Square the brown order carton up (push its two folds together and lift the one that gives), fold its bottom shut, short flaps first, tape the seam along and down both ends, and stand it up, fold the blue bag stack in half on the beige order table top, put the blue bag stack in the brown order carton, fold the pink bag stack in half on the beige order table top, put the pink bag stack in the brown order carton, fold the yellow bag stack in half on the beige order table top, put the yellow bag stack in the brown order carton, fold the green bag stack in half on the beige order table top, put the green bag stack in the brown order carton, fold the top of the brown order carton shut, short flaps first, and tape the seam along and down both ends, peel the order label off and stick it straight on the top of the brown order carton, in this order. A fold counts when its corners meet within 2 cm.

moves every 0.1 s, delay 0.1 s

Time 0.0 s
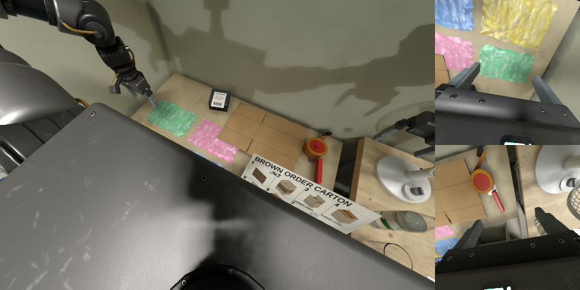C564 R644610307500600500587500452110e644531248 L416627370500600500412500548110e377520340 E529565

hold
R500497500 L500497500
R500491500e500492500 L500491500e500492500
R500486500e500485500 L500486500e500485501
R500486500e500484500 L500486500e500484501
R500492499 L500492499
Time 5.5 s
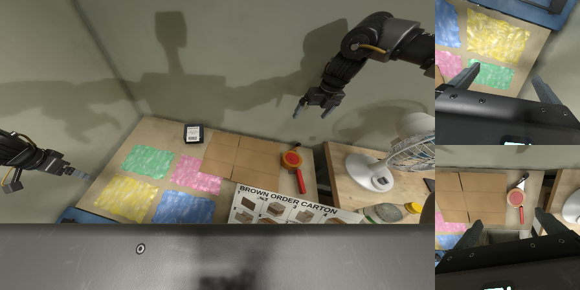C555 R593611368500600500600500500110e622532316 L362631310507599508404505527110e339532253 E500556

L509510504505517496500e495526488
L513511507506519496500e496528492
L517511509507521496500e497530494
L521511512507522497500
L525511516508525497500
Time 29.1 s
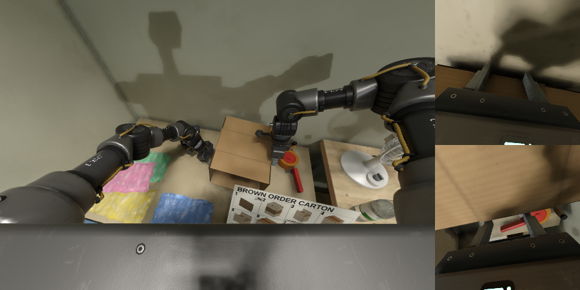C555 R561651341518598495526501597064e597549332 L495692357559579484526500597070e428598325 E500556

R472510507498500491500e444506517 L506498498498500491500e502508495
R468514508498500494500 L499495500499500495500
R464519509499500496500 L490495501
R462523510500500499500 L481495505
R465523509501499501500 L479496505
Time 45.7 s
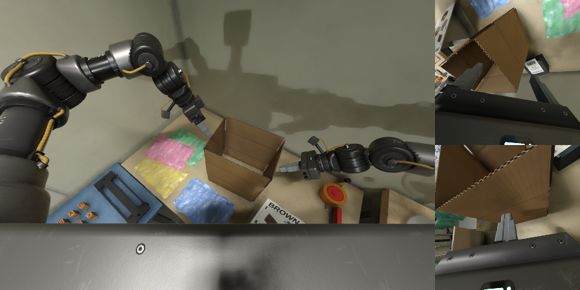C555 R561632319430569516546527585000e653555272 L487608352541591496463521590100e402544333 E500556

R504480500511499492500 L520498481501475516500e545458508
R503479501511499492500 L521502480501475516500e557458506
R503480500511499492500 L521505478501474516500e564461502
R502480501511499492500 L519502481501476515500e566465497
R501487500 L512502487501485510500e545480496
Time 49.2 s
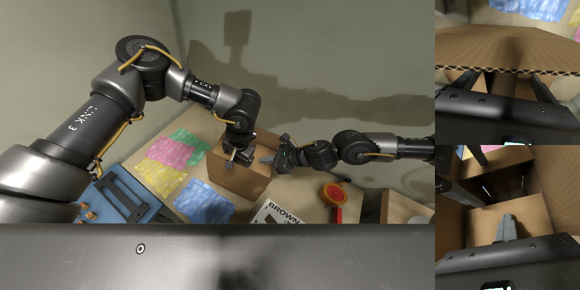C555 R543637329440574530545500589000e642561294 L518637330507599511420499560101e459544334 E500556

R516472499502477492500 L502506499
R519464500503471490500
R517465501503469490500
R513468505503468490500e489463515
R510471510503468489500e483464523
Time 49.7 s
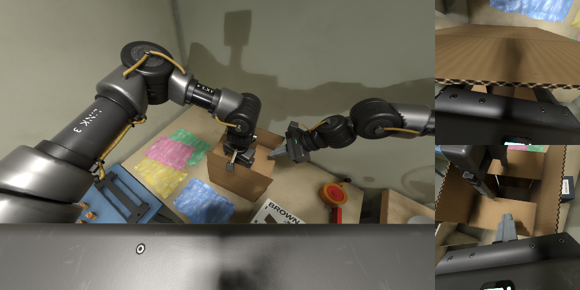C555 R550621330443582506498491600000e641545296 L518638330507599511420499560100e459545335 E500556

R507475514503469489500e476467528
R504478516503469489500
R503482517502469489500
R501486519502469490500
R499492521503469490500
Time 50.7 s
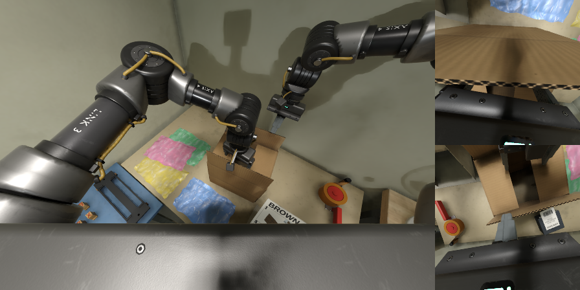C555 R551611349488596476412500547000e603520325 L519638330508599511420500560100e460545334 E500556

hold
L500502500500500500500
R500500500
hold
hold
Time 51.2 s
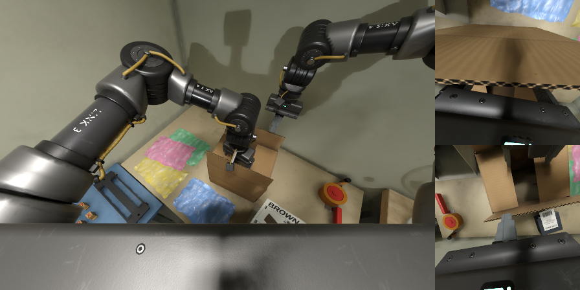C555 R551611349488597476411500546000e601520326 L518638330508599511420500560100e459545335 E500556

R499500501
hold
R500500500
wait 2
R503507499
R505513497
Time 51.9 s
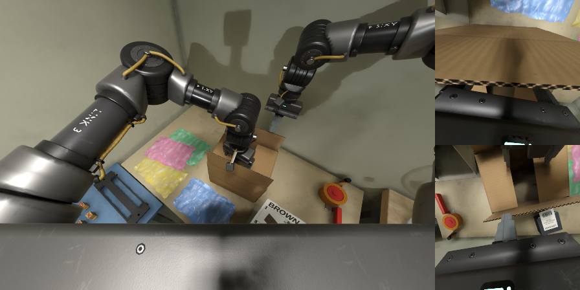C555 R551611349488597477411500546000e602520326 L518638330508599511420500560100e459545335 E500556

R502512492
R496506488
R493505484
R492507482
R491511480496500502500
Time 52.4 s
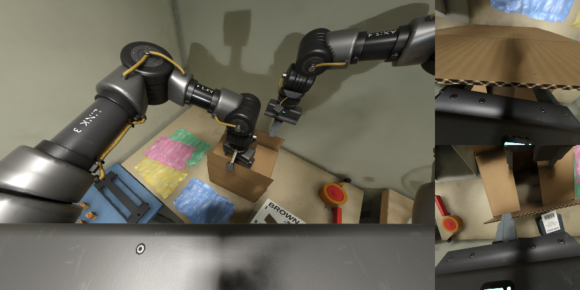C555 R550614344488597477411500546000e604523326 L518638330508599511420500560100e459545335 E500556

R490515478491500505500
R490520479486500507500
R491523481483500508500
R492530483482500509500 L500502501
R493535485482500509500e493534510
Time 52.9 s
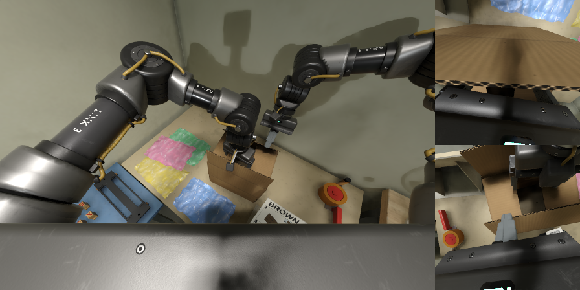C555 R545621334479588458411500546000e605534328 L519638330508599511420500560100e459545335 E500556

R495537489482500509500
R497534494482500510500
R500523498482500510500
R504509504483500509500
R510501513489500506500
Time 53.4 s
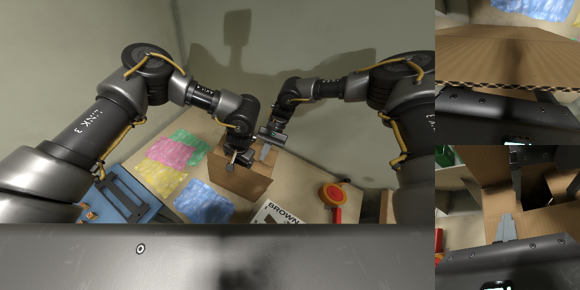C555 R543636330466565433411500545000e595550333 L518639330508599511420500560100e459546335 E500556

R515500521
R517501525502500499500
R516502523507500496500
R510505514512500493500
R503506505515499492500
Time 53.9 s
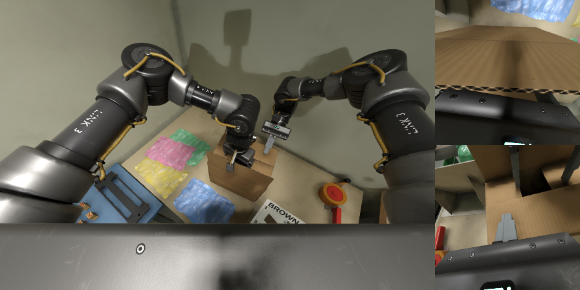C555 R550636340465564432411500546000e590547335 L519639330508599511420500560100e459546335 E500556

R501505502511500494500
R501503502
hold
R501503502
L501498501500501500460
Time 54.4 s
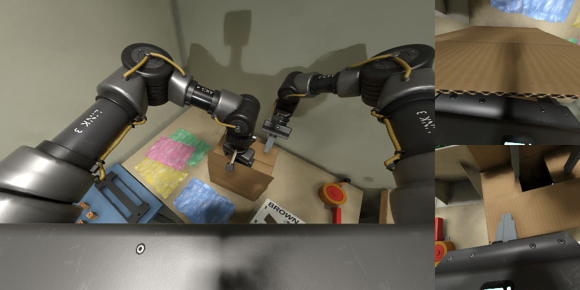C555 R550637340470574440411500546000e595546334 L519639330508599511420500560100e459546335 E500556

R501503501501500500500 L508483501501506499460
L517466500502512497460
L521456497502518495460e501467496
L520456492502522494473
L515459487503526494500
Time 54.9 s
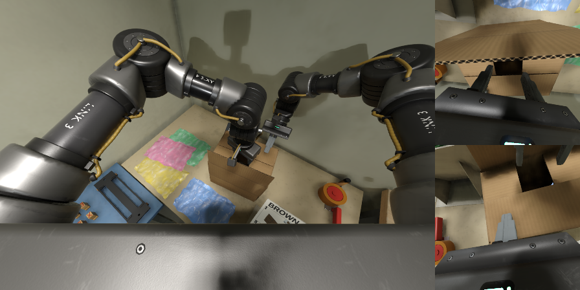C555 R550636340469574440411500545000e595545333 L525625329515598511433502574046e459534334 E500556

L512465483503528493500
L510473480503528493500
L510481477503528492500
L510492474504528493500
L509503473503526493500e496506502
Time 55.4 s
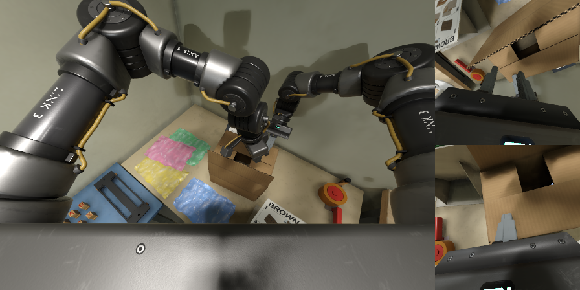C555 R550636340469574440411500545000e595545333 L531610319532595506477502597040e453527334 E500556

L506511481502517496500
L503515494
L504512506
L506507513
L507506517
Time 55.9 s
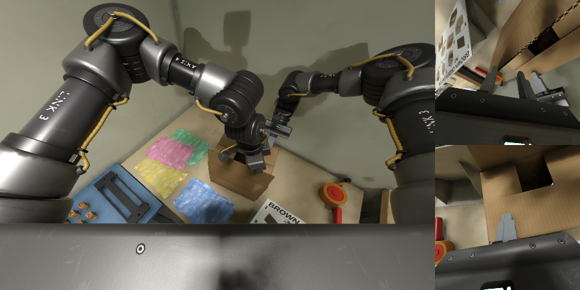C555 R550636340469574440411500545000e595545333 L534614314537593501497500600041e454531335 E500556

L508508519
L510512522
L511515524
L511520524
L510523522
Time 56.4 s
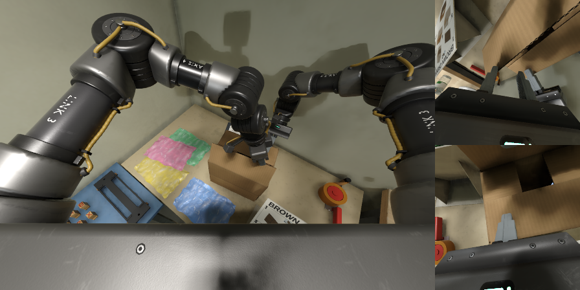C555 R550636340469574440411500546000e595545333 L538618324537593501497501600041e456536335 E500556

L509529520500499502500
L508533518500499504500
L506536513501500505500e520516495
L503534507501500505500
L498525499
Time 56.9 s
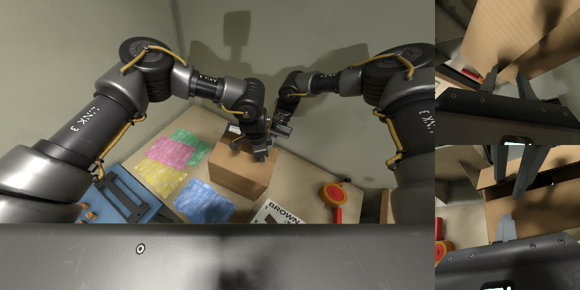C555 R550636340469574440411500545000e595545333 L542632332533594500497501600040e463544333 E500556

L495516492
L495509492
hold
hold
hold
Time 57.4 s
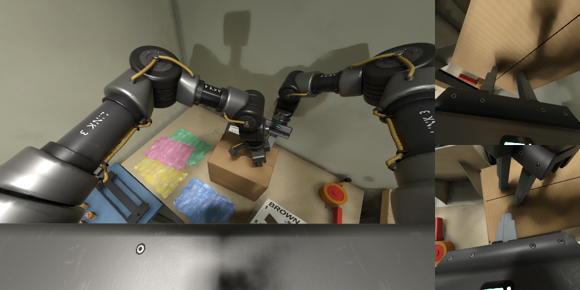C555 R550636340469574440411500545000e595545333 L541636330532595501496500600040e463546334 E500556

R508485516505500498540
R516470528512499496540
R525470521521499494540e534467482
R533483502528498492538
R538490492532499492500
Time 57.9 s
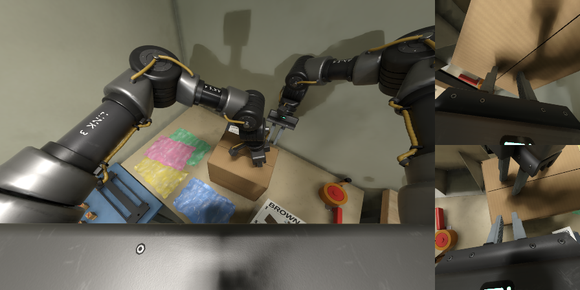C555 R558627346475586456410496544033e608534326 L542637329532595501497500600040e464547333 E500556

R539492490532499492500 L499504500
R542499486532500492500
R545508481530502492500
R547520473524505494500e553527445
R547529469518506496500e548536443 L500504500
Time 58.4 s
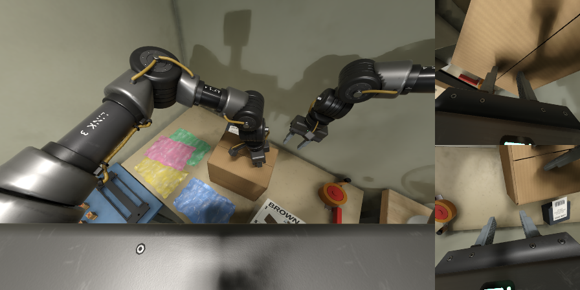C555 R579627339488599509409486540050e637535301 L541637329532595501497500600040e463547333 E500556

R545535468514507498500e541540441
R542537469512507498500e535539436
R542538468511507498500e530533431
R542538467511508498500
R542537467511508499500
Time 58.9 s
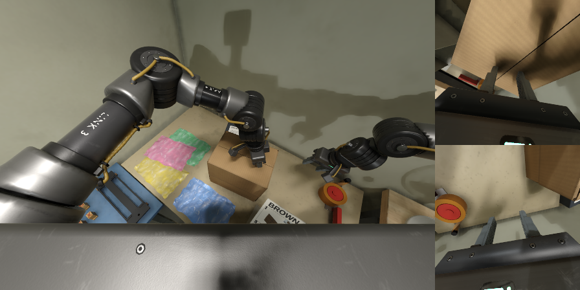C555 R602645323495594533414479546050e654552268 L541637329531595501497500600040e463547333 E500556

R543537467511507498500
R543536467511506497500
R543535467510504495500
R543533465507500490500
R543533461503496484500
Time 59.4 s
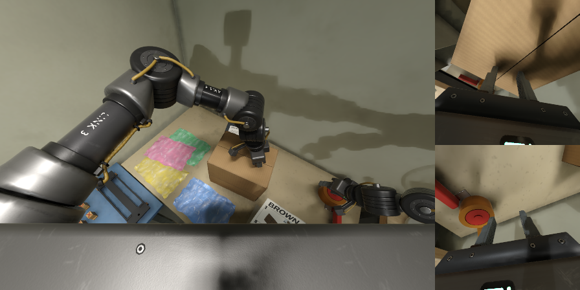C555 R623664305505587548418476551050e657555246 L541637329531595501497500600040e463547334 E500556

R542533460501493481500
R540532461500492480500e496525516
R526521474500494486500e497522503
R511512486
hold
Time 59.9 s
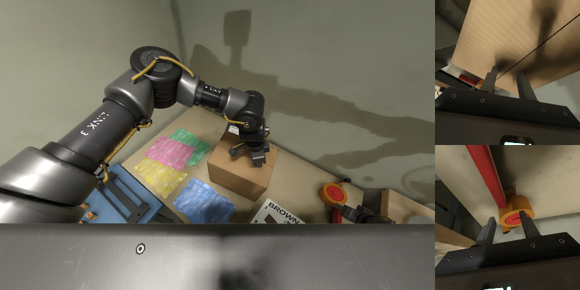C555 R641676288523583550410499543050e656563249 L541637329531595501497500600040e463547333 E500556

hold
R499500503500500500500
hold
hold
L499504501
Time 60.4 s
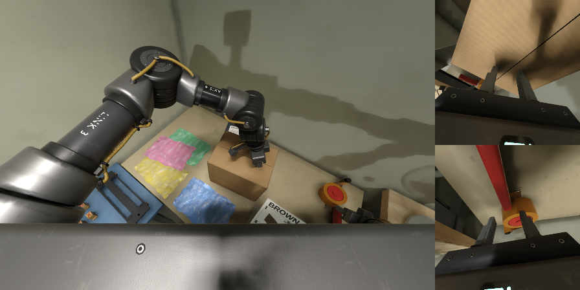C555 R641677288524583551410500543050e656563249 L541637329531595501497500600040e463547333 E500556

hold
R500501501
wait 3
R500512501500501500500
R500524500500502500500
R499529500e494526509
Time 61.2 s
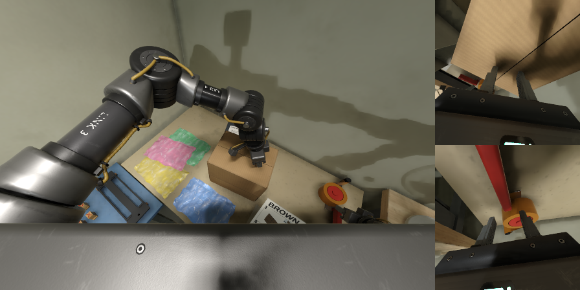C555 R641680288524583551410500543050e655568252 L541637330531595501497500600040e463547334 E500556

R500526500
R500521499 L500504500
R500516500
R500509500
R500504500
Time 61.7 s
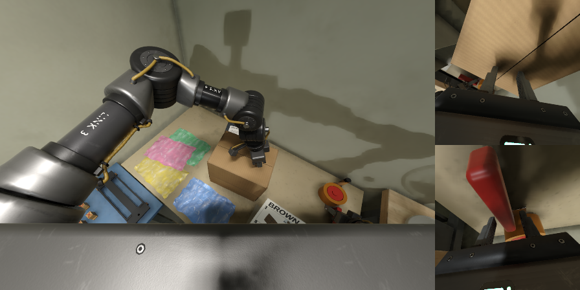C555 R641692288525583550410500544050e653577254 L541637329531595501497500600040e463547333 E500556

hold
R500500500500501500460
R500500500500501500460
R500500500500500500460
R500500500500500500460
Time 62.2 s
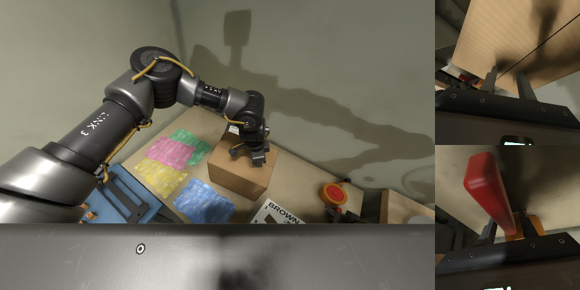C555 R641692288525583550411500545031e652577254 L541637329531595501497500600040e463547333 E500556

R500500500500500500469
hold
hold
hold
R497476500499500500500
R492453501499500501500
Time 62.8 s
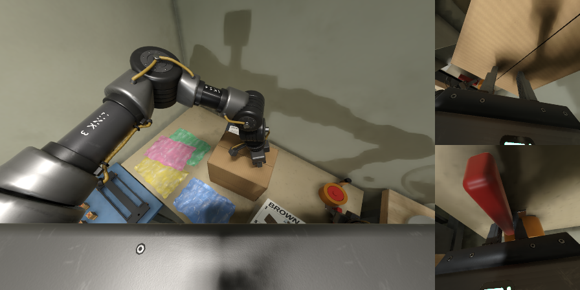C555 R640690287525584549410500544022e653574253 L541637329531595501497500600040e463547333 E500556

R483444510498498504500
R470450519496495507500
R463456527495494508500
R460458530495494509500
R459460531495493510500
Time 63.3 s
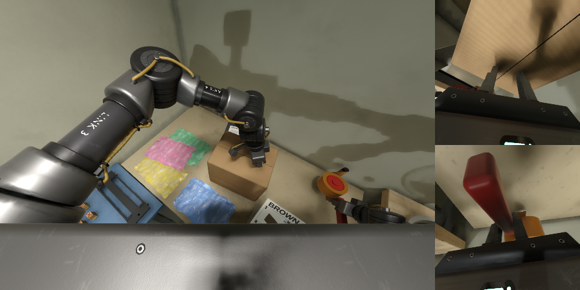C555 R626665296512590542408494538022e657554246 L541637329531595501497500600040e463547333 E500556

R460460531495493510500
R460460530494493509500
R460459530494493509500
R460460531494494509500
R461460530494494508500
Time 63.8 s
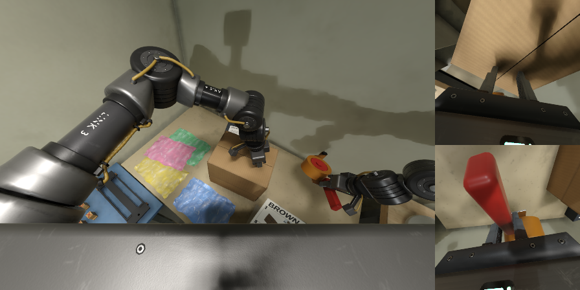C555 R605646310492595531406483528022e657554254 L541637329531595501497500600040e463547333 E500556

R460460530494493509500
R460460530494493509500e491502544
R460460530494494509500e488496547
R460459530494494509500
R459459529494493510500
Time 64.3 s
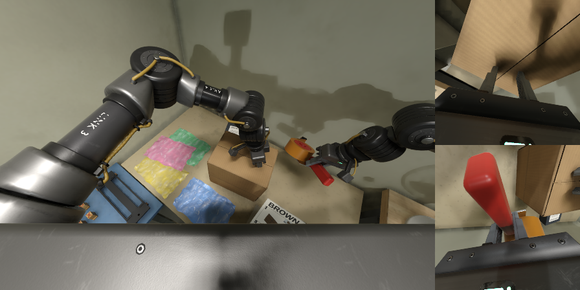C555 R585626324475595516406472521022e651555277 L541637329531595501497500600040e463546333 E500556

R459459529494493510500e482486543
R459460529494494509500e480476542 Le502502500
R458462529494494509500e477471540 L499503500
R457466529492496508500e472476542
R454471530490497507500e467475544
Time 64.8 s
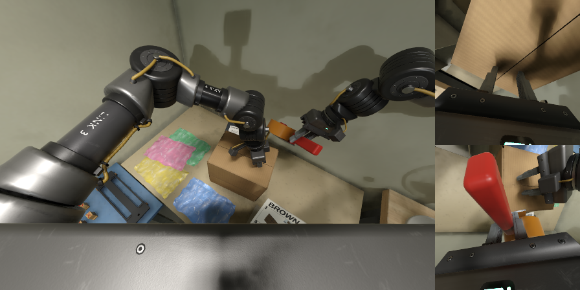C555 R564607338459591498410460516022e639544300 L541637329531595501497500600040e463546333 E500556

R452478530488498506500e460477545
R450483530487499505500e453483545
R449485529486500504500e447482543
R449488529486501503500e442484540
R448488529486501503500e437483536
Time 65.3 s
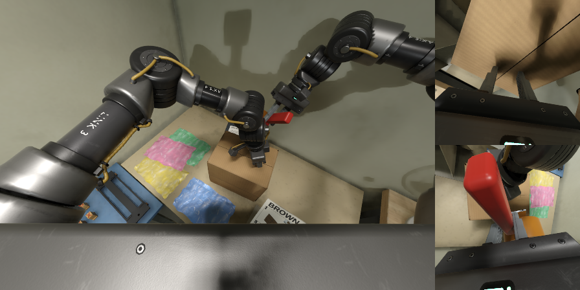C555 R538598353453584474412459525022e613534323 L541637329531595501497500600040e463546333 E500556

R448488529485501503500e429485533
R449488530485500503500e421484528
R449489530485501503500e409487522
R447490528485501502500e397495516
R446492524484501502500e398511506
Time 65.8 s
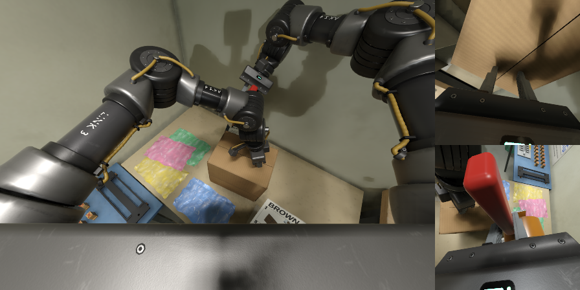C555 R512593367449571452414464537022e567528336 L541637329531595501497500600040e463547333 E500556

R448502506484499500500e423525503
R453515485484498498500e457528500
R462526469485499497500e482524500 L500504500
R471529462486499497500
R482523462490499496500
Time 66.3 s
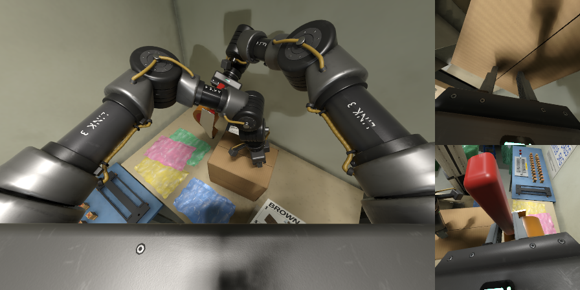C555 R489601359453558433412478543022e544539337 L541637329531595501497500600040e463547333 E500556

R491516467493499496500
R499506481
hold
hold
hold
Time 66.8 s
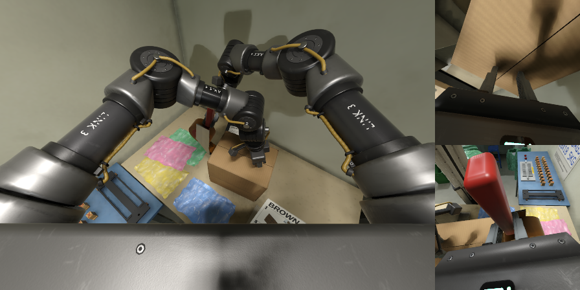C555 R487605350456555429411484543022e545541337 L541637329531595501497500600040e463547333 E500556

R506499499
R511498497
R515497495
R515498495
R510497497
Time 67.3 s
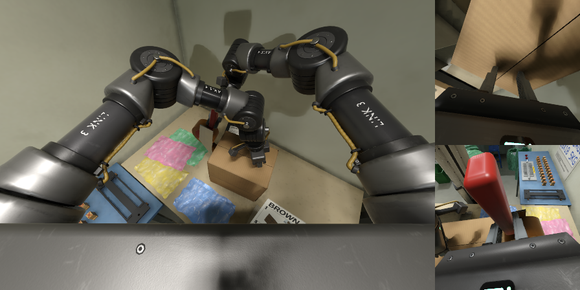C555 R492605349455555430411483543022e553540338 L541637329531595501497500600040e463547333 E500556

R505495498
R502487498
R502479498
R502475499
R503475499
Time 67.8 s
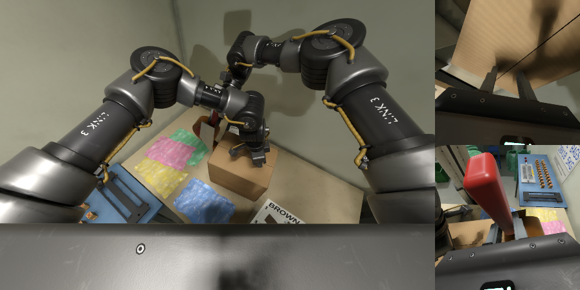C555 R492598348455555430412482543022e556535338 L541637329532595501497500600040e463547333 E500556

R502479499
R502484499
R502488498
R503491497
R507494496500500500500
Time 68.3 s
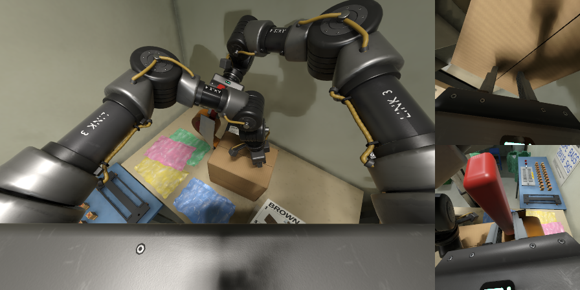C555 R493590348456555429411484543022e555530337 L541637329531595501497500600040e463547333 E500556

R511497496501500502500
R509498497 L499504501
hold
hold
R500501500
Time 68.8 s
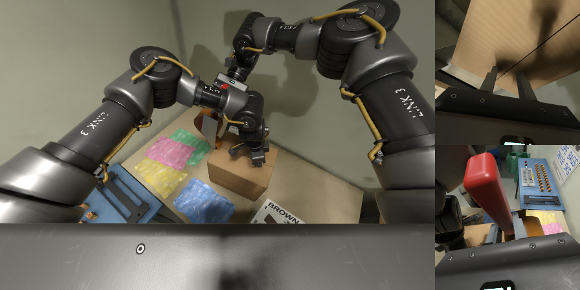C555 R495589347455555430412481543022e560530337 L541637329531595501497500600040e463547334 E500556

L498503500
L495498498500497499500
L489493495501493496500
L479489490502489492500
L469488487503487489500
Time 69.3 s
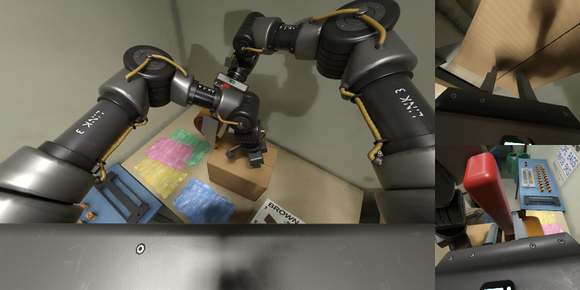C555 R495589347454554430412481543022e560530337 L536635327536593505488499599040e455547335 E500556

L462492487504485487500
L461498489504485487500
L464504492503485487500
L471508496503485487500e456529501
L481512499503486487500e464536495
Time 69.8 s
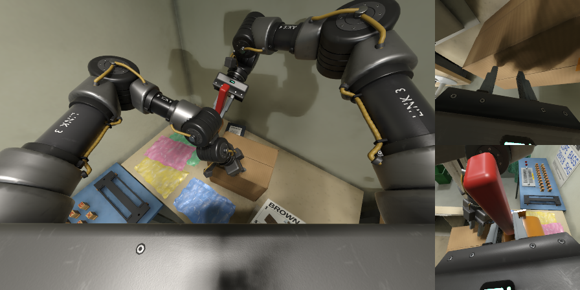C555 R496589347455555430412482543022e561529337 L519634322553581523462498592040e431556338 E500556

R504501498500500500500 L490514499503488489500
R518502491502500503500 L496510499502492493500
R535503483504500507500
R547503480504501508500
R548503480504500509500 L501507502
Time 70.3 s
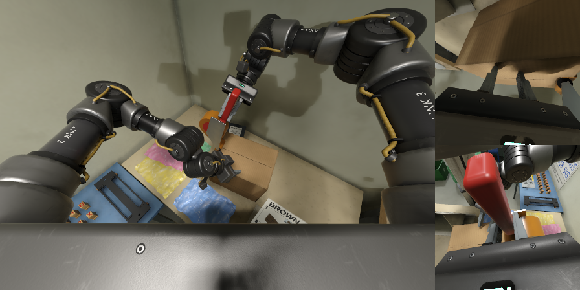C555 R506589342450554433414472542022e582535337 L516636322559574533451500587040e423567337 E500556

R545504480504500509500
R543504479504500509500
R544505479504500509500
R545505479504500509500
R545506479504499509500
